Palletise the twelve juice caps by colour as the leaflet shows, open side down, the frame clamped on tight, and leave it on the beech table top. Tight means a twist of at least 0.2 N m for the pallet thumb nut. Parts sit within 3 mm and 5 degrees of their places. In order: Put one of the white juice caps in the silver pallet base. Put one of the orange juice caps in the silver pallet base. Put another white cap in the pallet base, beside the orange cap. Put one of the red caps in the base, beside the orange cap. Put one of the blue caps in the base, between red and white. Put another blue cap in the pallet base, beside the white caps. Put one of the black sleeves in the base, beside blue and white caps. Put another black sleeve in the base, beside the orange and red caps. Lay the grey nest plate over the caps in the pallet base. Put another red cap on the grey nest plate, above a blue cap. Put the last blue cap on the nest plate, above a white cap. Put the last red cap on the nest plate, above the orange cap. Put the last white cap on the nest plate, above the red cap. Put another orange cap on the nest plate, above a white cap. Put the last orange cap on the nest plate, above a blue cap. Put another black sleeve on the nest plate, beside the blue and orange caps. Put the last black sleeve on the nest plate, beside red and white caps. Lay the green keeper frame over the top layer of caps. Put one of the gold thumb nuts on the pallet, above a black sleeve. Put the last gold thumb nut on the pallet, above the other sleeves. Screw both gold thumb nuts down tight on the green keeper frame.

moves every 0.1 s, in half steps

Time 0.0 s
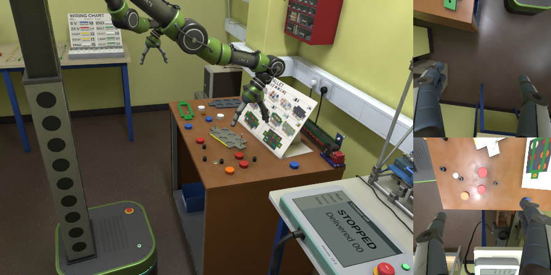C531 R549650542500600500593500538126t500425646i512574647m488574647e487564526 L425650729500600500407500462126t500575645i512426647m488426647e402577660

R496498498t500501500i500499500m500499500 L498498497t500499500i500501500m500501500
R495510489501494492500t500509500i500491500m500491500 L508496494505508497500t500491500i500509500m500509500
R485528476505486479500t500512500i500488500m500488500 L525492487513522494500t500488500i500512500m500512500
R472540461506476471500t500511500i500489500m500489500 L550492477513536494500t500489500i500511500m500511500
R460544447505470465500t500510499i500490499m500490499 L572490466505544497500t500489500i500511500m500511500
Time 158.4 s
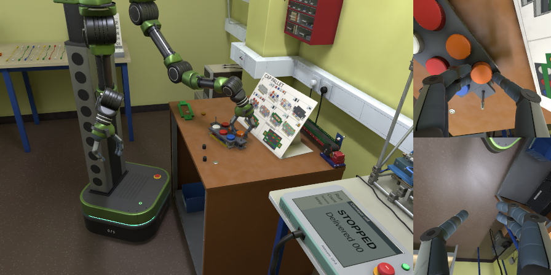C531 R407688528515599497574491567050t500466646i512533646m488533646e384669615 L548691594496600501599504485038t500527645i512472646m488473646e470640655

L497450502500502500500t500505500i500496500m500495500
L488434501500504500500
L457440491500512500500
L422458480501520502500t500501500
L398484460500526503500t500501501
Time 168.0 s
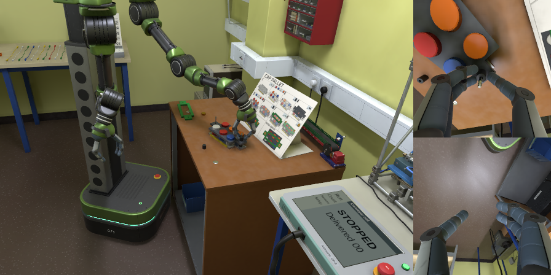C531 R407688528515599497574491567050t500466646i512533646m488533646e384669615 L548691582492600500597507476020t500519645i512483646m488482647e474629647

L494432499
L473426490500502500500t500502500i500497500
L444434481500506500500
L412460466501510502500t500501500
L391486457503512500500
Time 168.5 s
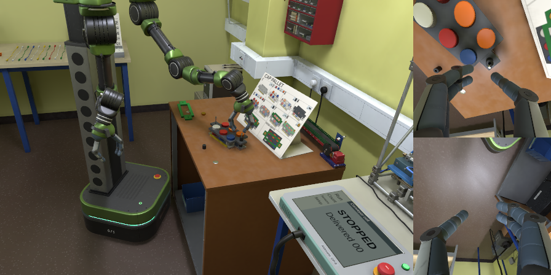C531 R407688528515599497574491567050t500466646i512533646m488533646e384669615 L542679579492600500596507474031t500525645i512477647m488476647e471632647

L379512451503514500500
L374528450503514500500
L374542450501516502500
L376552453501514502500
L391562457501514502500
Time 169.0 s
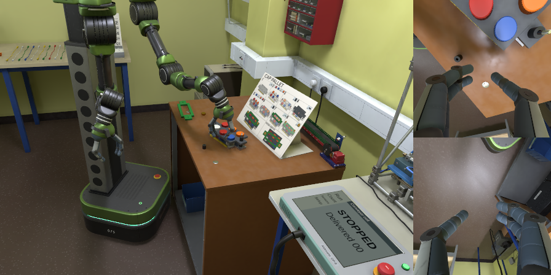C531 R407688528515599497574491567050t500466646i512533646m488533646e384669615 L519684569492600502593508465031t500525645i512476647m488476647e458640645

L411566465501512502500
L442550477
L469530490500506500500
hold
hold
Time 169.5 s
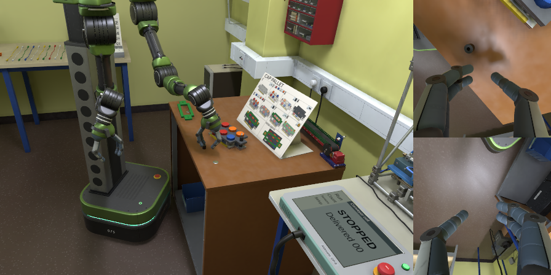C531 R407688528515599497574491567050t500466646i512533646m488533646e384669615 L508693564492600503591509460031t500525645i512476647m488476647e452643644

hold
hold
B500501500
B496508500
R500498503 B490520500
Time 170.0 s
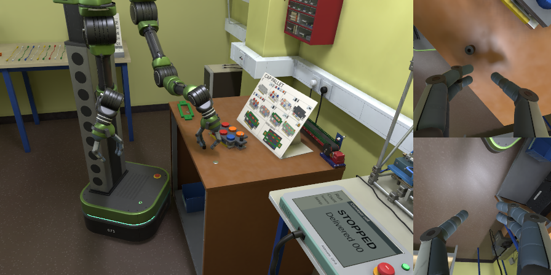C531 R407689529515599497574491567050t500466646i512533646m488533646e384669616 L507694566492600504591509460031t500525645i512476647m488476647e452643645

B485529501
B485528501
B491517501
hold
hold
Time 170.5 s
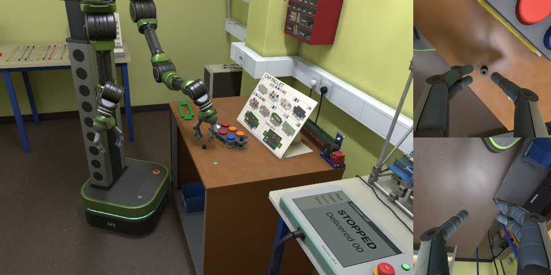C531 R404688541515599496573491567050t500466646i512533646m488533646e381669627 L505693578492600502591508460032t500525645i512476647m488476647e449643657

L502506489
hold
hold
hold
hold
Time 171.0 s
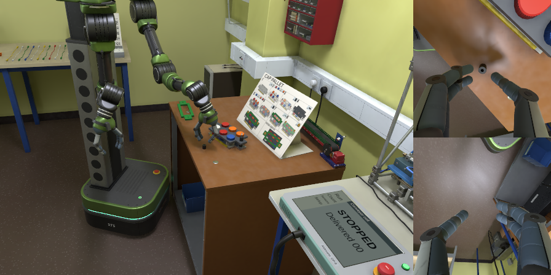C531 R405688541515599496573491567050t500466646i512533646m488533646e381669627 L505693577492600503591508460032t500525645i512476647m488476647e449643657

hold
hold
hold
hold
hold
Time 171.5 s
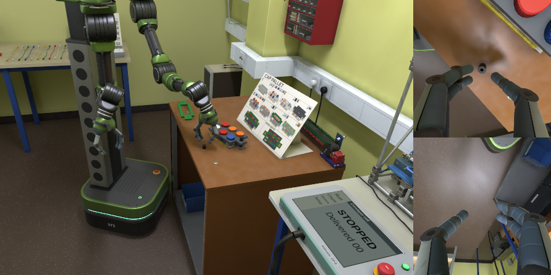C531 R405688540515599497573491567050t500466646i512533646m488533646e381669627 L505693577492600503591509460032t500525645i512476647m488476647e449643657

hold
L498518501t500501500i500499500m500499500
L497536500
L496550501t500501500
L496550501i500499500
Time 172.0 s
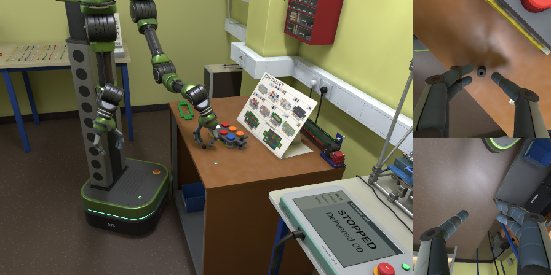C531 R405688540515599497573491567050t500466646i512533646m488533646e381669627 L505699577492600503591509460033t500526646i512476647m488475647e449643657

L497536502
L498520501
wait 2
Lt500501500
hold
Lt500496500i500504500m500504500
Lt500489500i500512500m500512500
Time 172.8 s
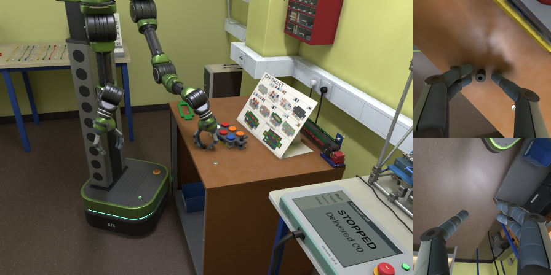C531 R405688540515599497573491567050t500466646i512533646m488533646e381669627 L505702577492600503591508460033t500525645i512475647m488475647e449643657

Lt500489500i500512500m500512500
Lt500498499i500502499m500502499
Lt500491496i500508497m500508497
Lt500484493i500513495m500513495
L500498503t500479491i500517494m500517494
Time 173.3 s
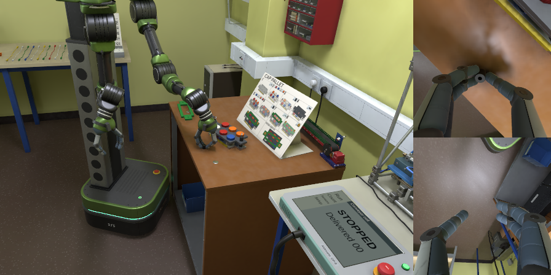C531 R405688540515599497573491567050t500466646i512533646m488533646e381669627 L504702577492600503591509460008t500512643i512487645m488487645e449643657

hold
Li500515494
L500494503t500485493
L498488501i500514494
L498462501t500486494
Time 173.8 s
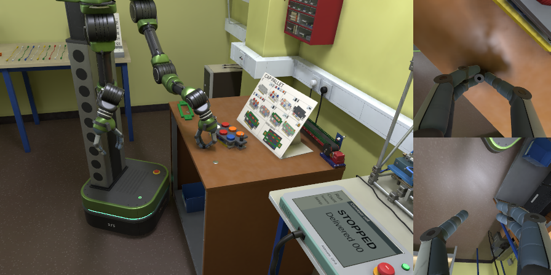C531 R405688540515599497573491567050t500466646i512533646m488533646e381669627 L505702577492600503591509460006t500511643i512488645m488488645e449643657

L499432506500496500500
L509410530500484500500
L520400562500470500500t500486494i500513495m500513495
L531406598500460500500i500512495m500512495
L537416621500454500500t500487494
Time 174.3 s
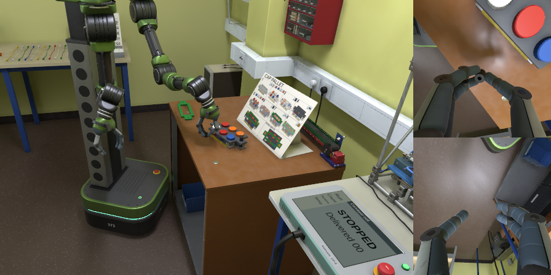C531 R405688540515599497573491567050t500466646i512533646m488533646e381669627 L507687583492600502595508471006t500512643i512488645m488488645e450645660

L539430634501452502500
L540442639501450502500
L541452640501450502500
L538464637503452500500
L535484625503456500500
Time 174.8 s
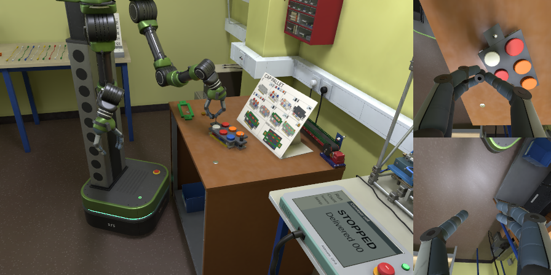C531 R405688540515599497573491567050t500466646i512533646m488533646e381669627 L515676609492600498600509503006t500512643i512488645m488488645e451652671

L526502606503462500500
L516524574
L508534543500486500500
L502530520
L500518510
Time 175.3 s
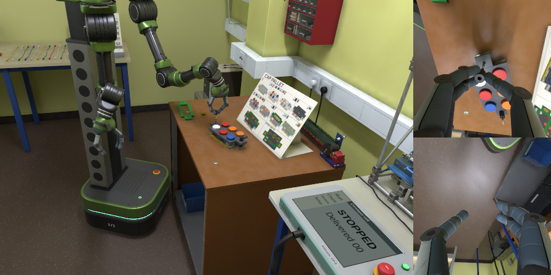C531 R405688540515599497573491567050t500466646i512533646m488533646e381669627 L518679623492600498598509519006t500512643i512488645m488488645e451656678

hold
hold
hold
hold
L501502502501498502500t500488495i500511495
L502506503500498503500
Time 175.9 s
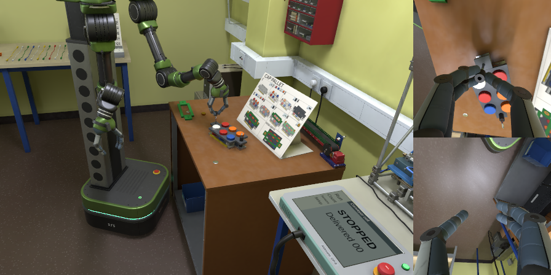C531 R405688540515599497573491567050t500466646i512533646m488533646e381669627 L518681623491600498598509520007t500512643i512488645m488488645e450656678

L502508503
L501510504500500503500
L500512503
L500512503
L498510501
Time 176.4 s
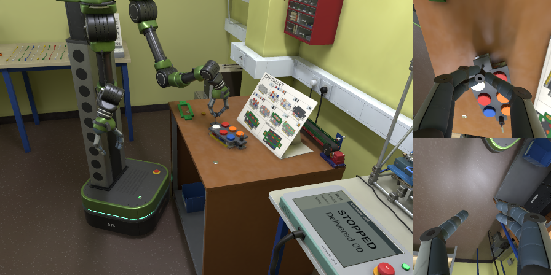C531 R405688540515599497573491567050t500466646i512533646m488533646e381669627 L519683623490599498597511520007t500512643i512488645m488488645e451656678

hold
hold
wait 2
L498502501
L497504502502500499500
L497512502
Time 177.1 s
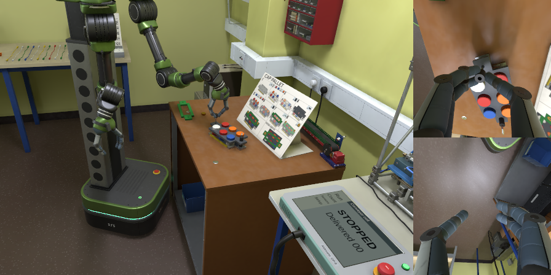C531 R405688540515599497573491567050t500466646i512533646m488533646e381669627 L519684623490599498597510520007t500512643i512488645m488488645e451657679

L500520503
L500534503
L498546501
L498544501
L500534503
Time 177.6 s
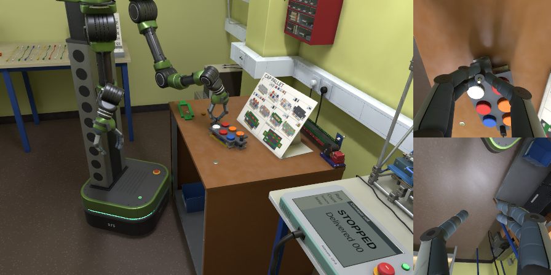C531 R405688540515599497573491567050t500466646i512533646m488533646e381669627 L519689623490599499597510520007t500512643i512488645m488488645e449658680

hold
L500508503
hold
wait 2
L500498503t500494498i500506498m500506498
L500496503t500501500i500501500m500501500
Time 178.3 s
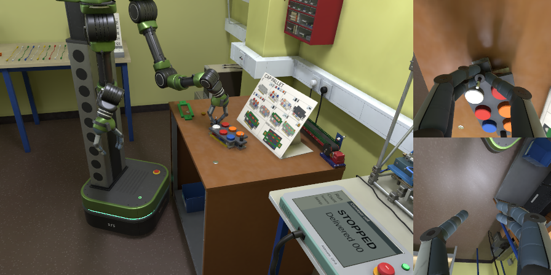C531 R405688540515599497573491567050t500466646i512533646m488533646e381669627 L519693623490599498597510520007t500512644i512488645m488488646e449658680

L500494503t500501500i500498500m500499500
L500490503t500502500i500497500m500497500
L500482503t500503500i500496500m500496500
L500474503t500509500i500491500m500491500
L500462503t500513501i500487500m500486500
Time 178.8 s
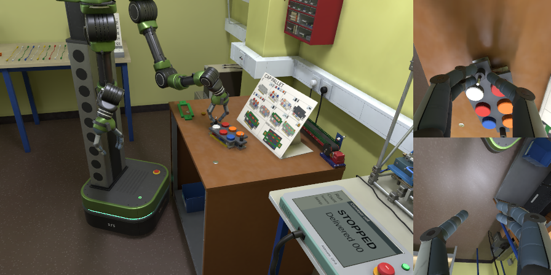C531 R405688540515599497573491567050t500466646i512533646m488533646e381669627 L519690623490600498597510520021t500519644i512481646m488481646e449658680

L500450503m500489500
L498442501t500507501i500493500
L498440501i500497501
L498456501
hold
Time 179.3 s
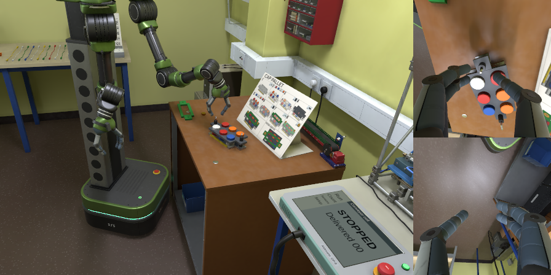C531 R405688540515599497573491567050t500466646i512533646m488533646e381669627 L519680623490600498597510520040t500528645i512472647m488472646e451656678

hold
hold
hold
hold
L482488523t500510501i500491500m500491501
L465480544500500497500t500518501i500483500m500483501
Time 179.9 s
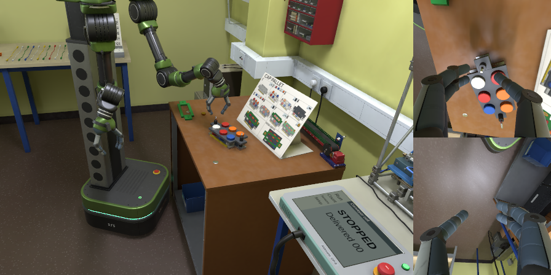C531 R405688540515599497573491567050t500466646i512533646m488533646e381669627 L518679625490600498597510520049t500533646i512468647m488467647e451656678

L443480572t500520500i500481500m500481500
L427490591
L415502605500500497500
L411510610502500496500
L409516614502498496500
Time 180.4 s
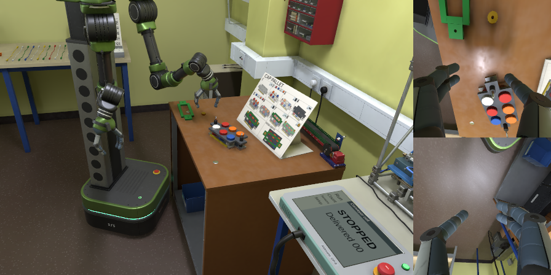C531 R405688540515599497573491567050t500466646i512533646m488533646e381669627 L504678642493600498598507520081t500550645i512452647m488452646e440664690

L409520614502498496500i500499500
L409524614
L411528612500500497500
L414534610502500496500
L416538606502500496500
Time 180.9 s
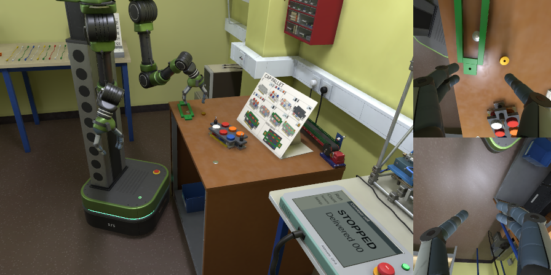C531 R405688540515599497573491567050t500466646i512533646m488533646e381669627 L487684663496600499598504521082t500550645i512451647m488451646e421671709

L422542594
L432542580500500497500
L445542561500500497500
L461538545
L475528527
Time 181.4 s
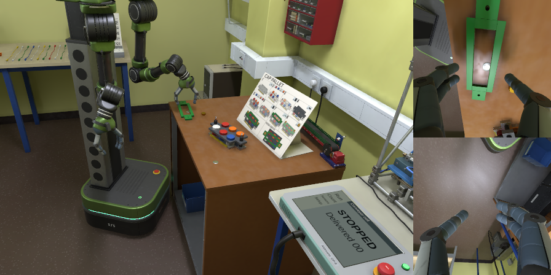C531 R405688540515599497573491567050t500466646i512533646m488533646e381669627 L476692677498600499598502521082t500550645i512451647m488451646e403670726

hold
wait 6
L500500500
hold
hold
L502522499
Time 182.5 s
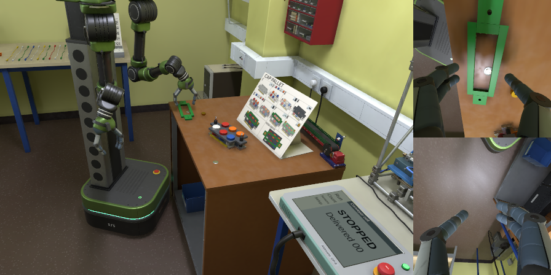C531 R405688540515599497573491567050t500466646i512533646m488533646e381669627 L475693678498600499598502521082t500550645i512451647m488451646e400669729

L504542499
L504552499
L503546500
L502538499
L500532500
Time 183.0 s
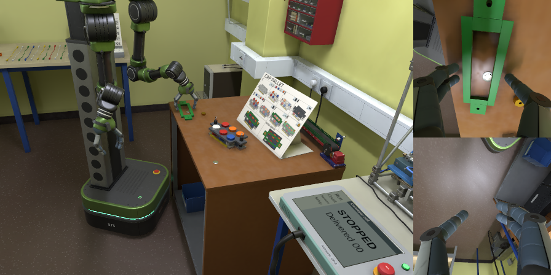C531 R405688540515599496573491567050t500466646i512533646m488533646e381669627 L476701678498600500598502521082t500550645i512451647m488451646e399668730

hold
hold
L498508501500500500500
hold
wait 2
Lt500494500i500505500m500506500
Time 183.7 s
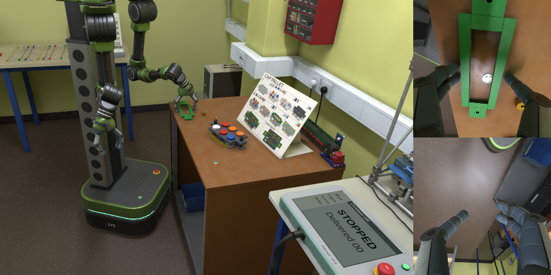C531 R405688540515599497573491567050t500466646i512533646m488533646e381669627 L476703678499600500598501521082t500550645i512451647m488451646e398668730

L498506504
hold
Lt500494500i500505500m500500501
Lt500494500i500506500m500499500
L497506502t500494501
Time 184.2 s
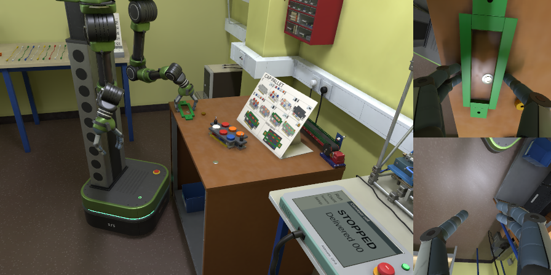C531 R405688540515599497573491567050t500466646i512533646m488533646e381669627 L476703678499600499598501521074t500546645i512455646m488456647e398668731

Lt500494501i500505500
L497504502i500501500
L497502502t500498500m500501500
L497498502t500492500i500506500m500506500
L497492502t500485499i500511500m500511500
L497482502t500481498i500514499m500513499
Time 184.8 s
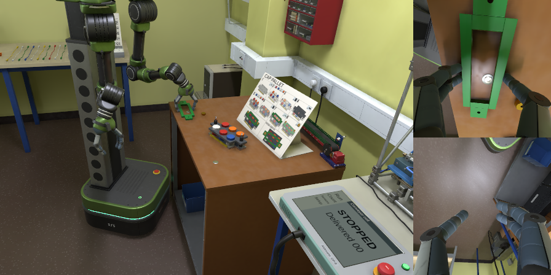C531 R405688540515599497573491567050t500466646i512533646m488533646e381669627 L476703678499600500598501521070t500544645i512457646m488457647e398668731

L500458497
L508434487500498500500t500482497i500515498m500514498
L527424461500496500500
L547428432500492500500
L564436408500488500500
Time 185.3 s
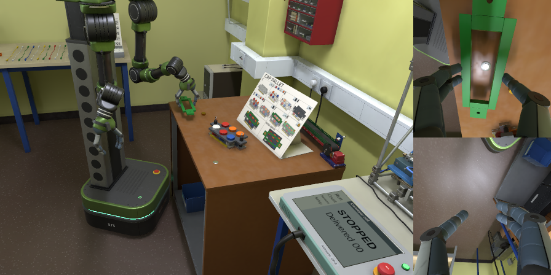C531 R405688540515599496573491567050t500466646i512533646m488533646e381669627 L479692674499600499597502523069t500543645i512457646m488457646e405670724

L574440394500486500500
L578440386500486500500
L580440384500486500500
L582444383500486500500
L583452385500484500500
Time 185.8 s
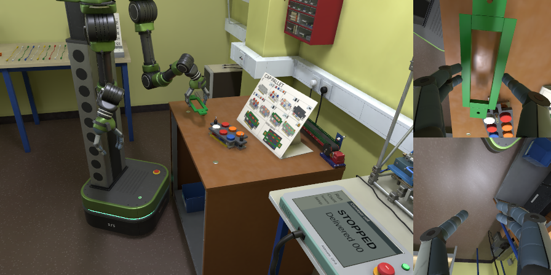C531 R405688540515599496573491567050t500466646i512533646m488533646e381669627 L494681652498600500595502532069t500543645i512457646m488457646e428669701

L584458387499484498500
L583466389499482498500
L583472389499482498500
L586478390499480498500
L589486388499480498500
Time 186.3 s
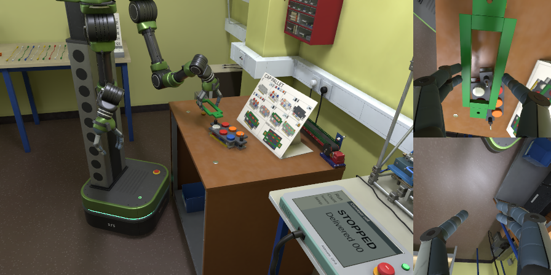C531 R405688540515599497573491567050t500466646i512533646m488533646e381669627 L511676630498600500590502543069t500543645i512457646m488457646e445659680

L591492386499480498500
L589500388499480498500
L586504393498480497500
L574512408498480497500
L562518424498484497500
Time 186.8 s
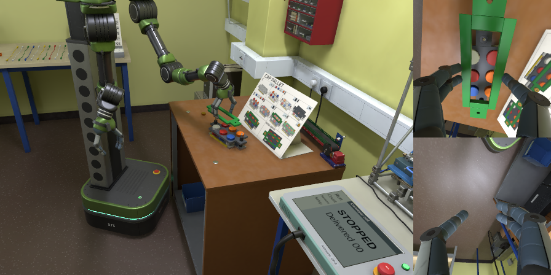C531 R405688540515599497573491567050t500466646i512533646m488533646e381669627 L528676609499600500584501555069t500543645i512457646m488457646e459642663

L541528451497488500500
L523534474
L509530491
hold
L498506501499500498500
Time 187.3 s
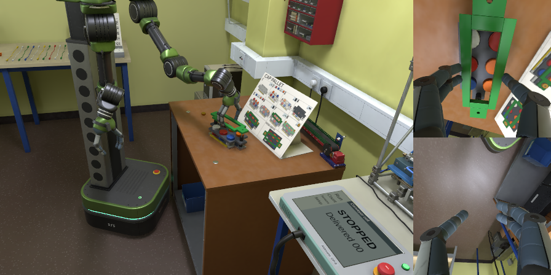C531 R405688540515599497573491567050t500466646i512533646m488533646e381669627 L533681602499600499581502559069t500543645i512457646m488457646e464634658

hold
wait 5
L498496504
hold
hold
hold
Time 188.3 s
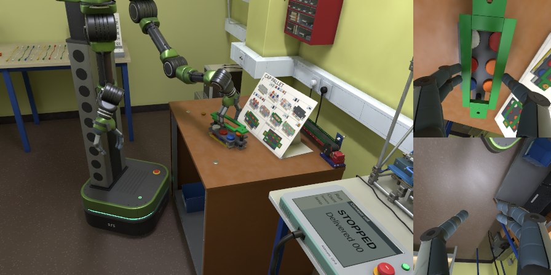C531 R405688540515599497573491567050t500466646i512533646m488533646e381669627 L533681602499600499581501559069t500543645i512457646m488457646e463635658

hold
L500500500500502503500
L499500498499502506500
L500502497
L499506498
L497510500
